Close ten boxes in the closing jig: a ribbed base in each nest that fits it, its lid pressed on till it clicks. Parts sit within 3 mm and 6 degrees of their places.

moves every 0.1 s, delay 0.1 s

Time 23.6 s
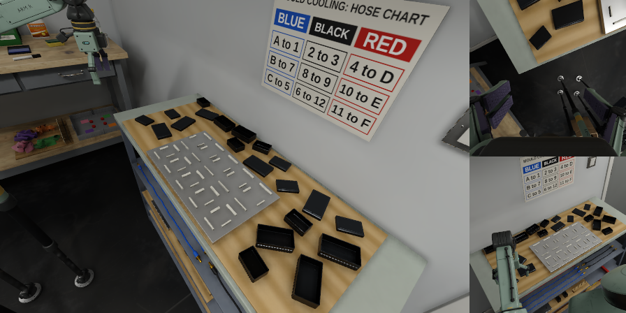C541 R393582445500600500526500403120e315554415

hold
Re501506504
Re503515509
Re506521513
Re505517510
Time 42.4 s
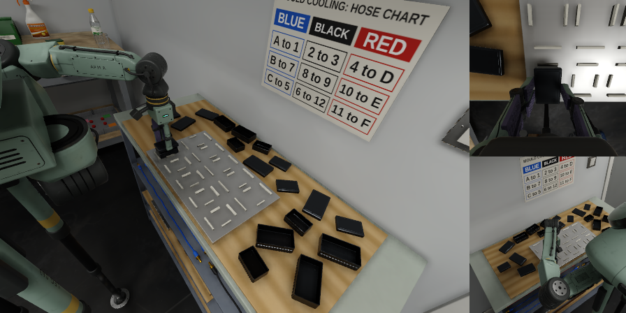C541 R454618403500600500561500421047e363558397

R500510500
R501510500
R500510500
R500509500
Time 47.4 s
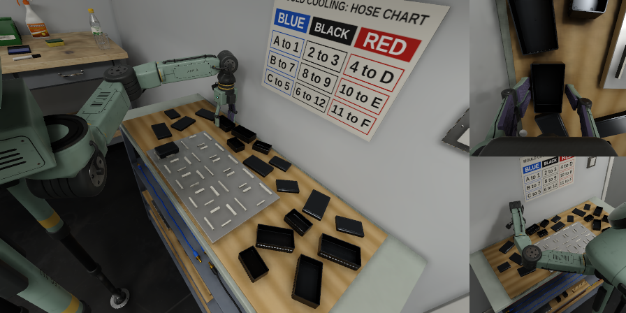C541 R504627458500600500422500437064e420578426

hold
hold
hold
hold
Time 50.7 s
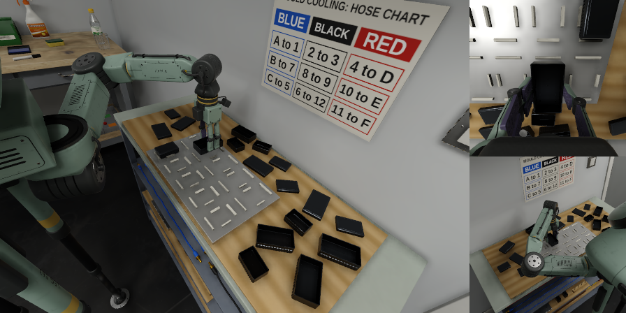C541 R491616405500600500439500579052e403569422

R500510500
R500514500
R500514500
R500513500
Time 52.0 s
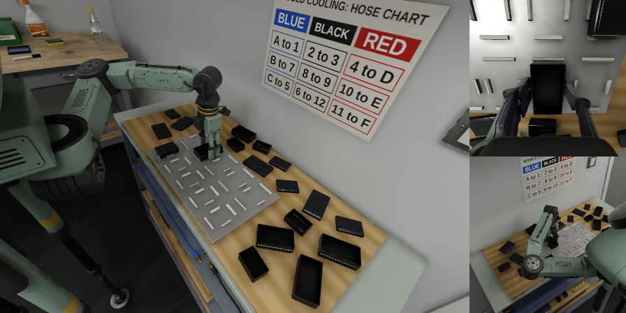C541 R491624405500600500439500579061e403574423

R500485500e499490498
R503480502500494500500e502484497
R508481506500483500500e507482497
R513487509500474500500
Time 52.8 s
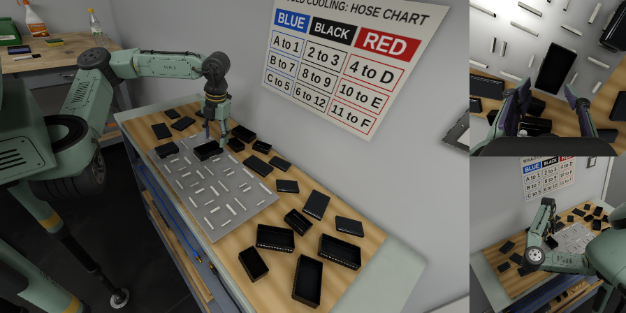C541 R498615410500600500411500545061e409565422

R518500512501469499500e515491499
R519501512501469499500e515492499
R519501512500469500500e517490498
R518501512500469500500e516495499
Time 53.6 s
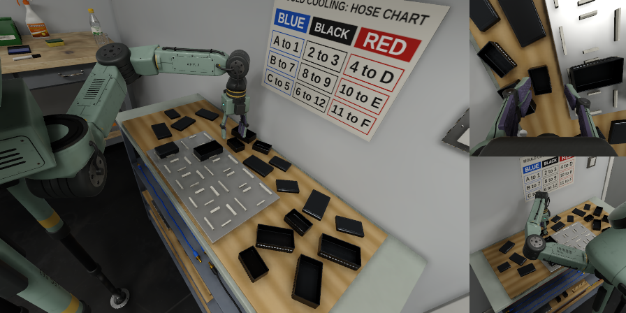C541 R513616419500600500410500457061e423562422

R506506503
R502504502
R500503501
hold
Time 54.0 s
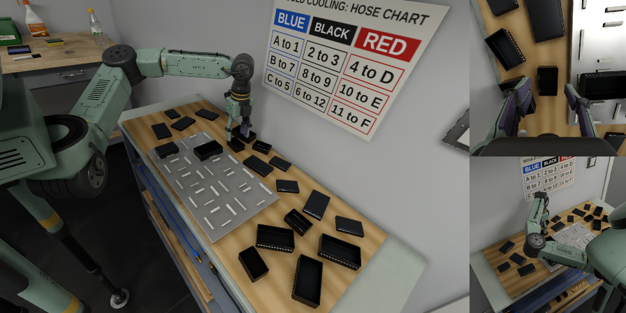C541 R516618421500600501417500445061e426562422

hold
hold
R500506500499499500493
R500512500
R500515500500499500500
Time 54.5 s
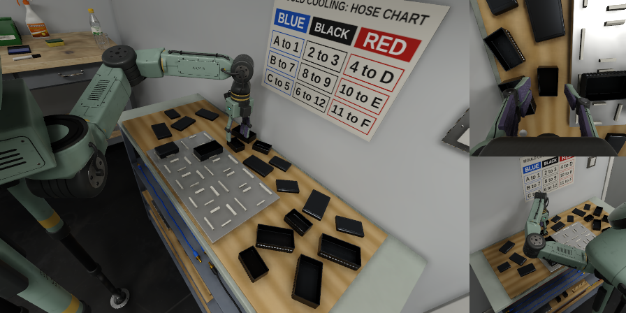C541 R516619421500600500417500444060e426563422

R500514500
R500512500
R500510500
R500505500
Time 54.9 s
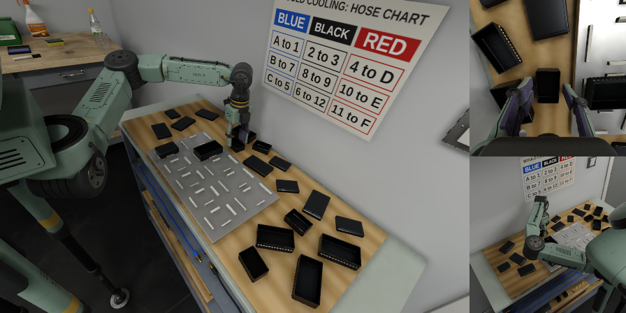C541 R516625421500600500417500444054e426566423

hold
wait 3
R500500501
hold
hold
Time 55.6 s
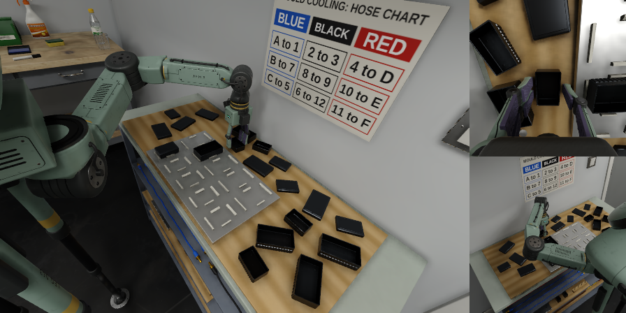C541 R516627421500600500417500444054e426567424

hold
R500500500500500500479
hold
hold
hold
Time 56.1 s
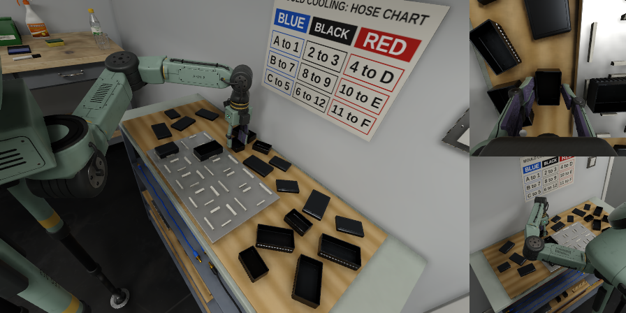C541 R516627421500600500417500444046e426567424

hold
hold
hold
hold
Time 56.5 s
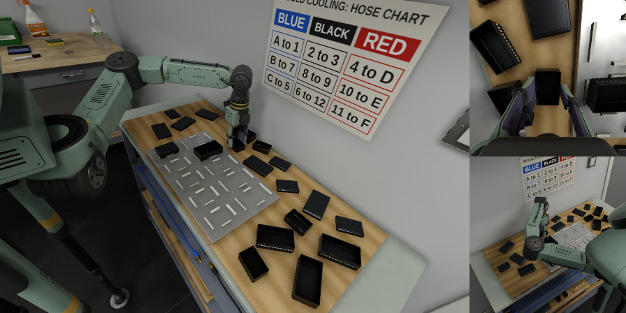C541 R516627421500600500417500444042e426567424

hold
hold
R500489500e500492498
R499478498500502500500e499486496
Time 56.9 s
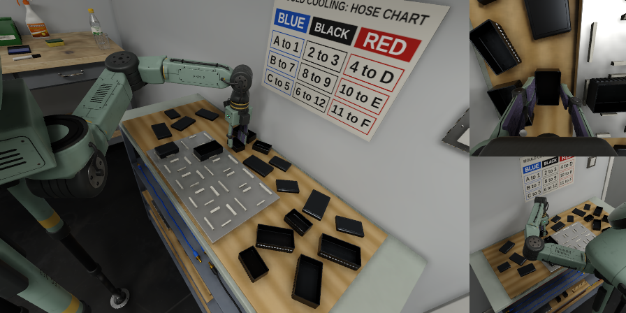C541 R516627421500600500417500444042e426567424

R494469491500512500500e495486496
R488469482500523500500e490489496
R481477473500529500500e484493497
R476487465500532501500e481499499
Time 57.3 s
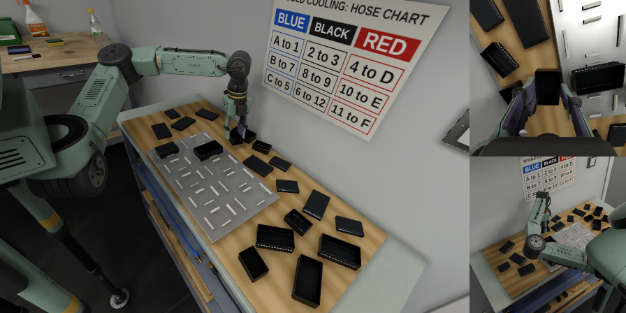C541 R513614416501600501407501464042e423562422

R474495462500532501500e481503500
R473499460499532501500e482507501
R473501461499532501500e483509501
R473501460499532501500e487509501
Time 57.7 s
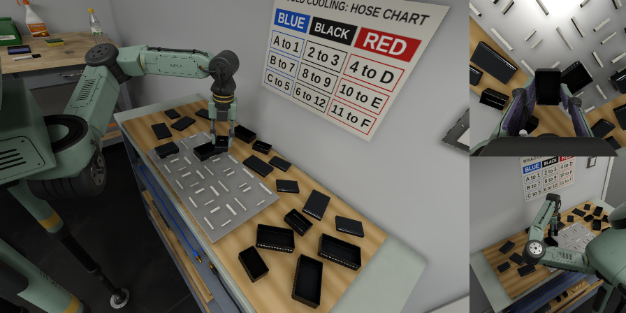C541 R500612398501600501401501516042e413563422

R474501461499532501500e489511502
R474501461499532501500e491511502
R474501461499532501500e493512503
R474502461499530501500e496511503
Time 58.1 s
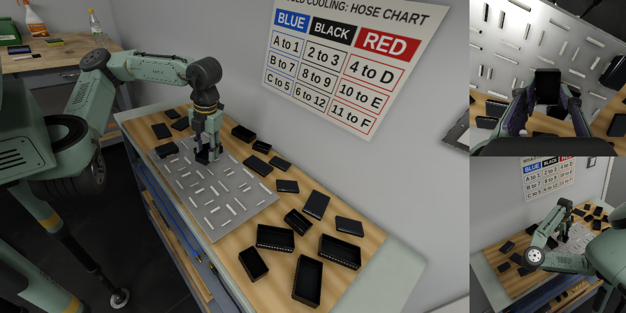C541 R490612384501600501416500554042e410566422

R477505466499524501500e498510503
R480508471499518501500e501509502
R489508483499510500500e500506501
R496506493e499505501
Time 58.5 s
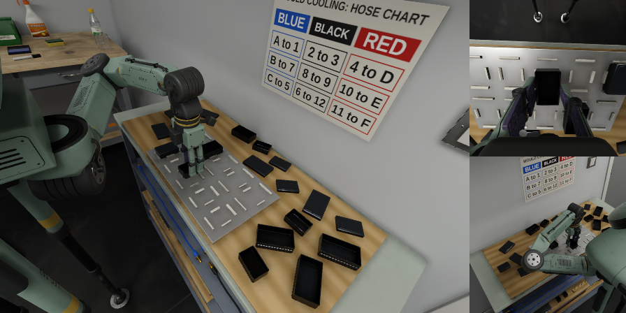C541 R480614371500600500438500578042e408570423

R499504498
hold
R500501500
hold
hold
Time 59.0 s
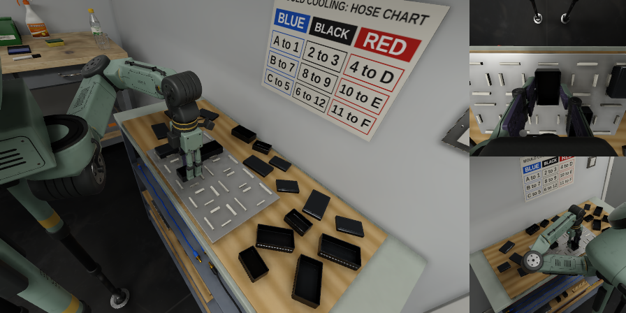C541 R480616370500600500439501579042e408572424

hold
R500505500
R501510500
R501513500
R500514500
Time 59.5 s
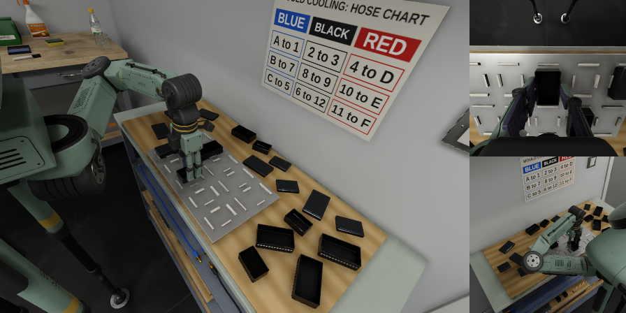C541 R480618370500600500438501579042e408573424

R500514500501500500500
R500511500
R500506500
hold
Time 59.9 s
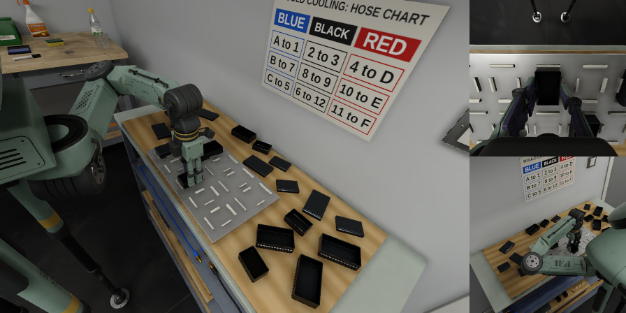C541 R480623370500600500439500579042e409575424

hold
R499503500500500500515
R499503500500500500512
R500502500
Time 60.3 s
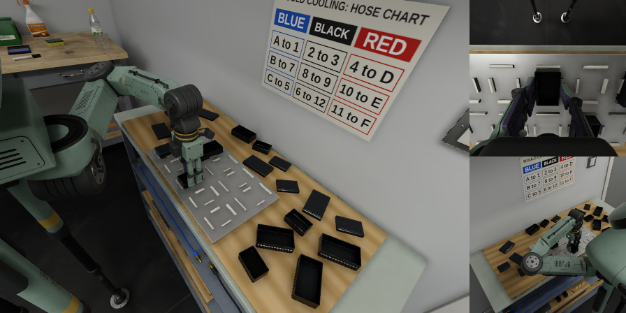C541 R480624370500600500439500579046e409576424

hold
hold
hold
R500494500e499494499
R500483500e500487497
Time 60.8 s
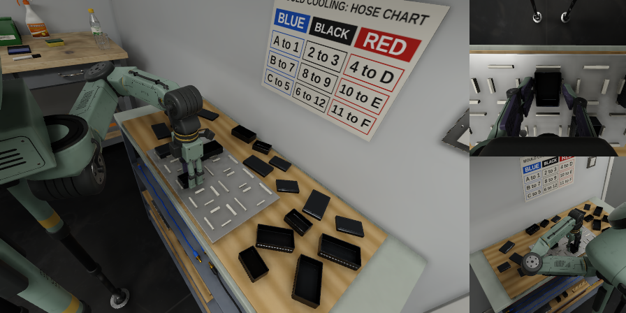C541 R480624370500600500439500579054e409576425

R507477492500494500500
R518479476500483500500
R528486463500475500500e548458492
R533494457500471500500e558465491
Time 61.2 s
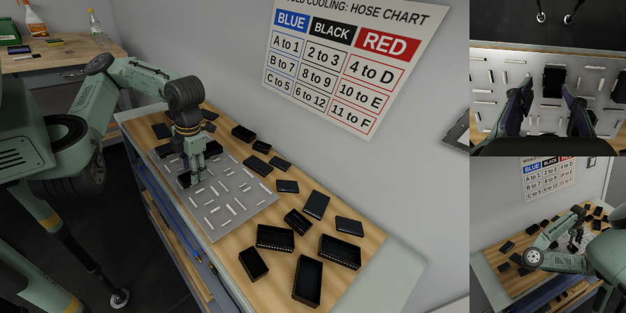C541 R483616366500600500430500571054e414567423

R534499456499469500500e568488492
R534500456499469500500e570499490
R534500456499469500500e567500485
R534500456500470499500e564501480
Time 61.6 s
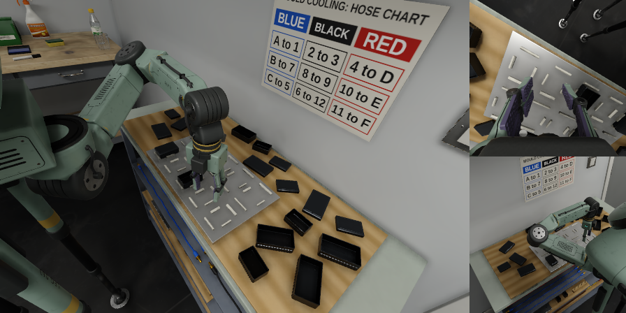C541 R497614347499600500406499535054e442558418

R534501455500469499500e562503476
R534501455499469499500e559506471
R534501456499469499500e552503468
R534501456499470499500e549506466
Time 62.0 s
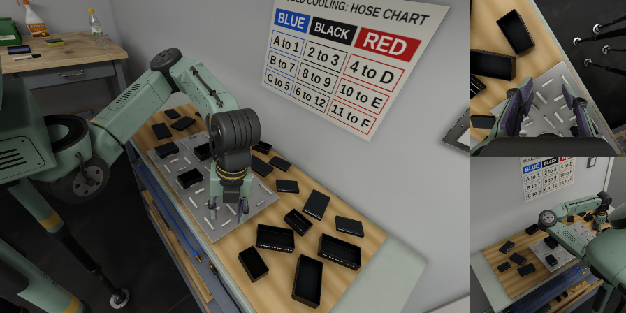C541 R511614328500600501400500490054e468559407

R531504459500473499500e542505467
R527509465500480499500e533502469
R519511476500488499500e520500479
R510508489499495499500
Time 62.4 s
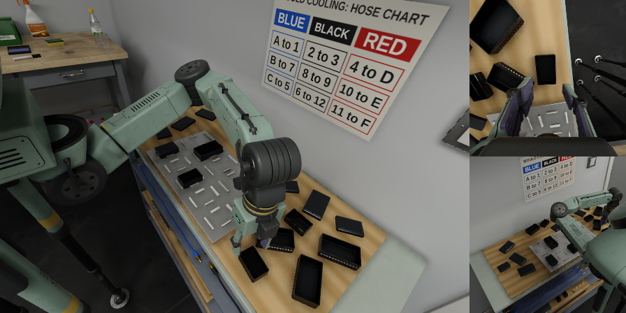C541 R523616310499600501411500454054e486560392

R503505498
R500503500
R500502500
hold
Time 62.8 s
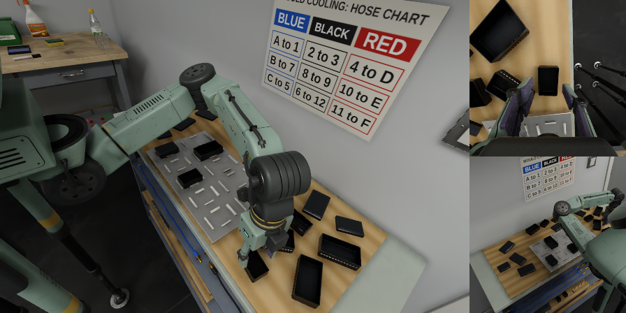C541 R525619307500600500413500450054e488561390

hold
hold
R500506500
R500512499500501500500
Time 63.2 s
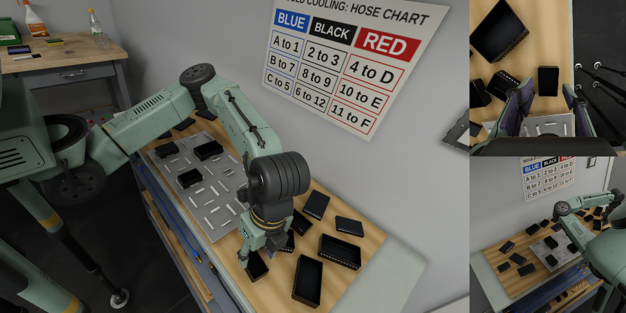C541 R525619307500600500413500450054e488561390

R500515499
R500514500
R500512500
R500509500
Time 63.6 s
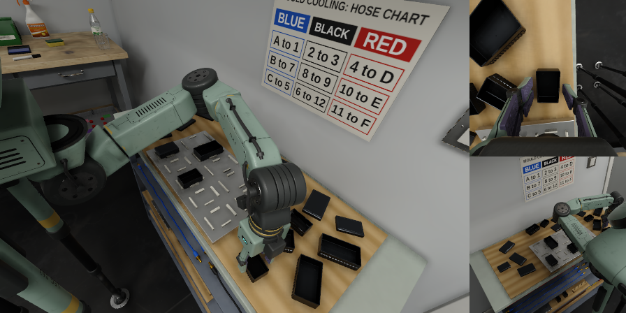C541 R526625307500600500413500451054e490564390

R500505500
hold
hold
R500500500500500500479
hold
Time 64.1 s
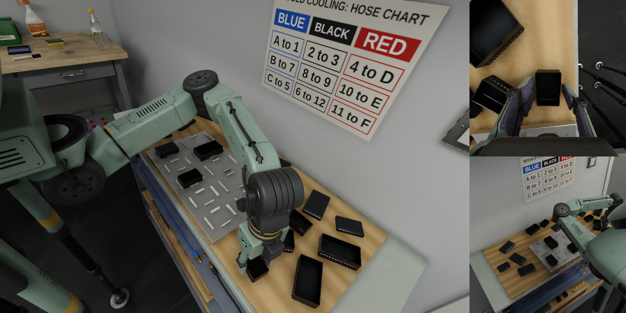C541 R526627307500600500413500451054e490565390

hold
hold
hold
hold
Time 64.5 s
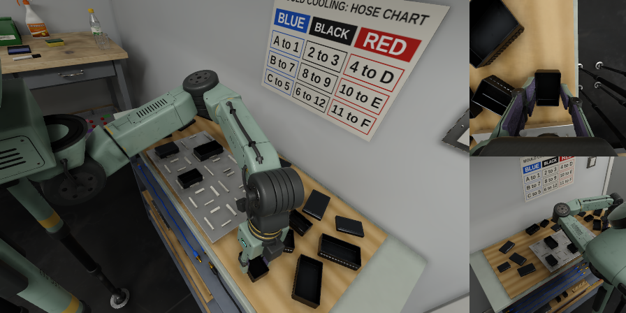C541 R526627307500600500413500451042e490565390

hold
hold
hold
hold
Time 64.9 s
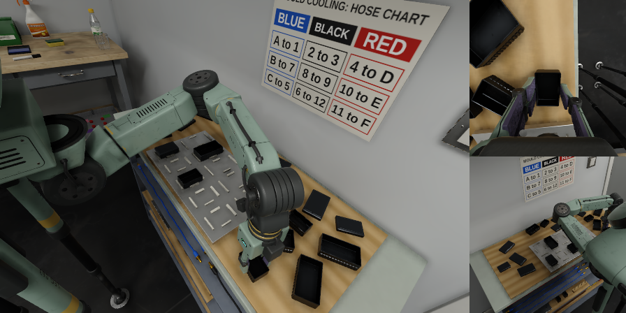C541 R526627307500600500413500451042e490565390

R500490500e497491499
R499479501500502500500
R495471507500511500500
R489469514500521500500
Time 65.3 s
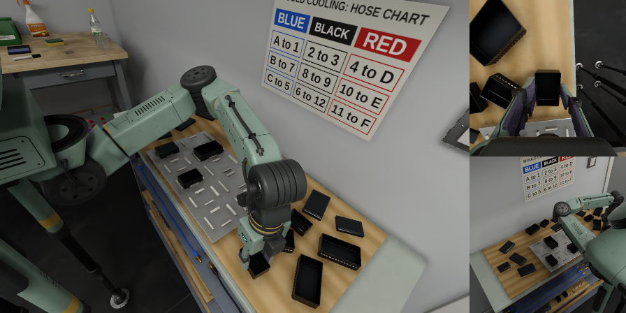C541 R525621308501600500412500453042e489562390

R482476523500527500500
R477486530501529501500e477507526
R475495534501530501500e473512530
R474499536501531501500e471517531
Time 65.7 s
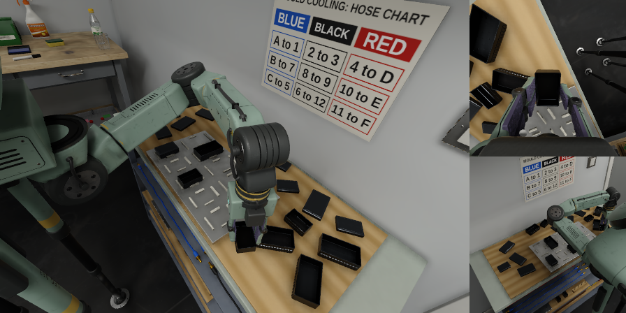C541 R518612318501600500400501491042e482563398

R474501536501531501500e470519529
R474501535501531501500e462506527
R473501535501531501500e457502526
R473500536500531500500e452500523
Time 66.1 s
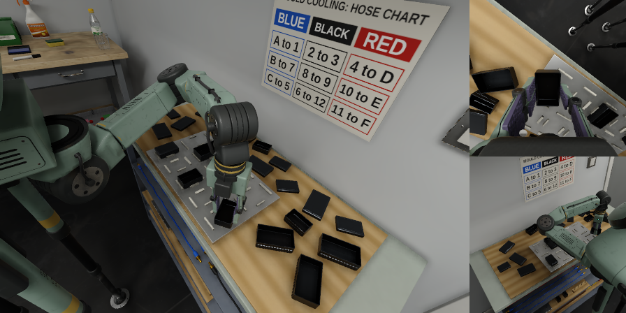C541 R507612333501600500407501536042e468569411

R474501535500530500500e450499520
R474502534501529501500e450499517
R477505530501523501500e453497512
R482507525500517501500e460500508
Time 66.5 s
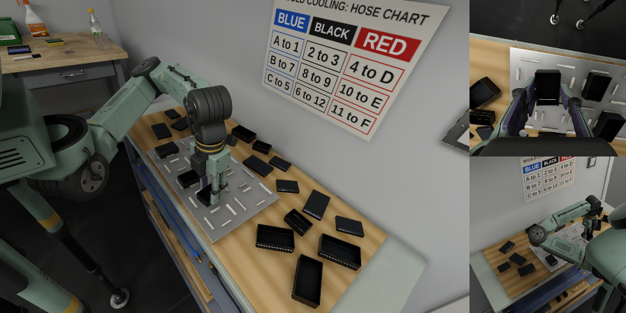C541 R496613348501600500430501571042e447569420

R489507515500509500500
R495505506
R499503501
R500502500
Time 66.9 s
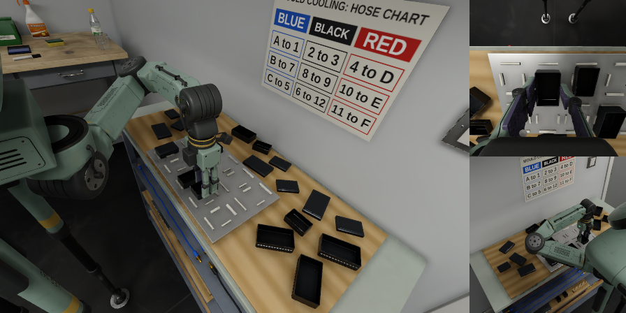C541 R492615354501600500439501579042e436570423

hold
hold
hold
R500505500
R500511499
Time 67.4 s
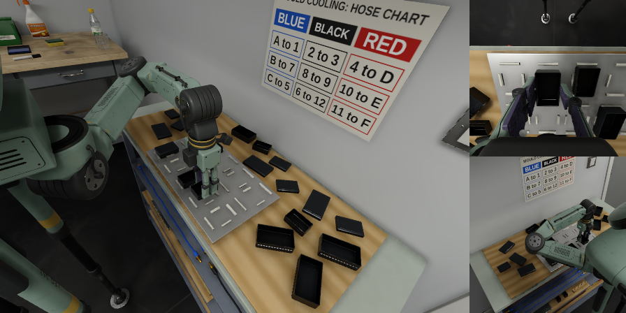C541 R492616354501600500438501579042e436570423

R500514499
R500514500
R499514500
R499511500
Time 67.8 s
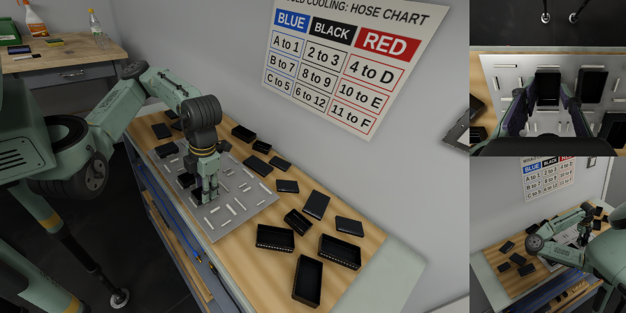C541 R492622354500600500438501579042e436573424

R500507500
hold
hold
R500503500500501500522
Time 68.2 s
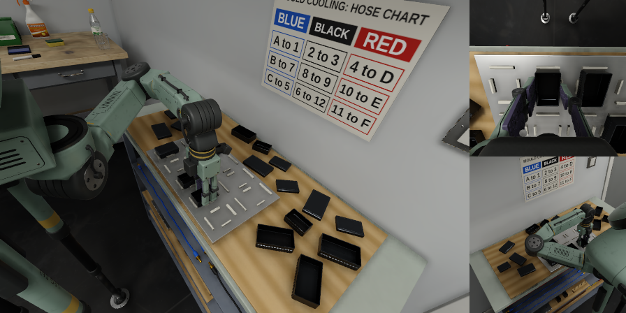C541 R492623354500600500438500579042e436574424

Re499496499
hold
hold
hold
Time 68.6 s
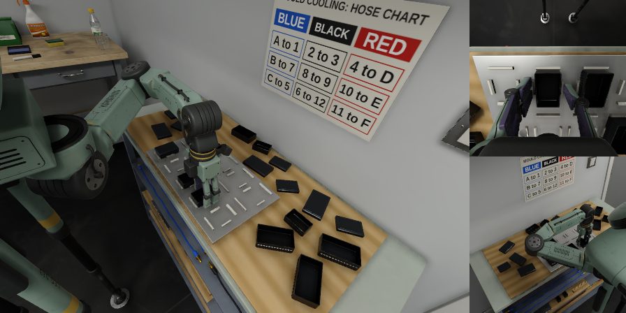C541 R492624354500600500439500579062e436573424

hold
R500495500
R500485500
R507479497501503500500
